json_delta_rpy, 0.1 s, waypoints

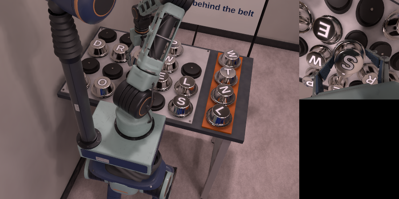R 465 101 80, 0 -1 -100, -60 80 -1, 115. Base. Camera -604 -212 1127, 62 15 -77, 27 -96 3

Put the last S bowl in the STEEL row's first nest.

{"arm": {"position": {"x": -16.6, "y": 100.5, "z": 0.0}, "rotation": {"roll": 0.2, "pitch": 0.2, "yaw": 0.7}, "grip": 0.78}, "base": {"forward": 0.5, "left": 0.0, "turn_left": 0.0}}
